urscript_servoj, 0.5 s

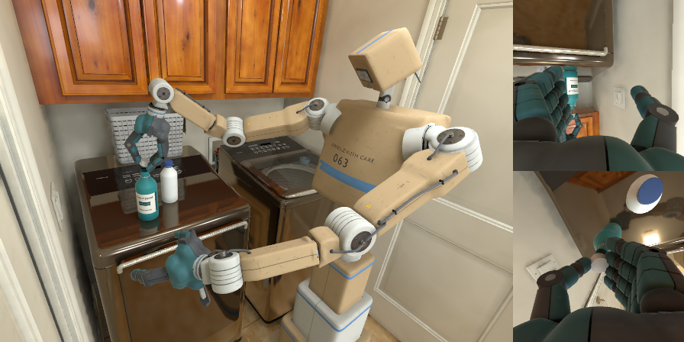R joints 52 47 69 34 -110 -162, 656 -524 265, 25 -14 -96, -88 37 -29, 24, tips 0 -26 179, 43 24 183, 14 24 183, -14 24 183, -43 24 183. L joints 54 -5 35 -114 56 11, 713 -165 87, 28 -86 -42, 95 30 2, 127, tips 0 78 181, 43 -75 184, 14 -75 184, -14 -75 184, -43 -75 184. Torso joints 747. Camera 864 440 648, -56 -72 -41, -81 58 7
servoj([0.9097, 0.8250, 1.2053, 0.5881, -1.9148, -2.8217]) # right
rq_move(216) # right
set_thumb([0.000, -0.026, 0.179]) # right
set_index([0.043, 0.024, 0.183]) # right
set_middle([0.014, 0.024, 0.183]) # right
set_ring([-0.014, 0.024, 0.183]) # right
set_little([-0.043, 0.024, 0.183]) # right
servoj([0.9358, -0.0873, 0.6181, -1.9857, 0.9764, 0.1914]) # left
rq_move(48) # left
set_thumb([0.000, 0.078, 0.181]) # left
set_index([0.043, -0.075, 0.184]) # left
set_middle([0.014, -0.075, 0.184]) # left
set_ring([-0.014, -0.075, 0.184]) # left
set_little([-0.043, -0.075, 0.184]) # left
set_torso([0.747])

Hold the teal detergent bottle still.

servoj([0.9068, 0.8209, 1.1885, 0.5889, -1.9111, -2.8278]) # right
rq_move(240) # right
set_thumb([0.000, -0.007, 0.172]) # right
set_index([0.043, 0.014, 0.180]) # right
set_middle([0.014, 0.013, 0.180]) # right
set_ring([-0.014, 0.013, 0.180]) # right
set_little([-0.043, 0.014, 0.180]) # right
servoj([0.9376, -0.0871, 0.6137, -1.9834, 0.9761, 0.1886]) # left
rq_move(46) # left
set_thumb([0.000, 0.079, 0.181]) # left
